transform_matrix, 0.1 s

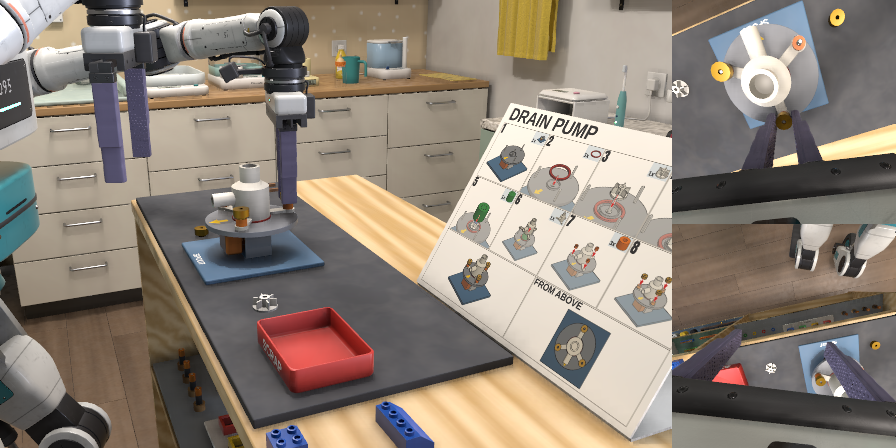R 384 -215 218, 0 0 -100, 0 100 0, 128. L 580 -19 113, 0 0 -100, -17 99 0, 24. Camera 613 -1081 416, 4 95 -32, 100 -4 0
right matrix: -1.000 0.000 0.000 0.384 0.000 1.000 0.000 -0.215 0.000 0.000 -1.000 0.218; gripper: 0.128
left matrix: -0.986 -0.168 -0.003 0.580 -0.168 0.986 -0.001 -0.019 0.003 -0.001 -1.000 0.113; gripper: 0.024

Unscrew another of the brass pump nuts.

left matrix: -0.837 -0.547 -0.002 0.581 -0.547 0.837 -0.002 -0.019 0.003 -0.001 -1.000 0.114; gripper: 0.000
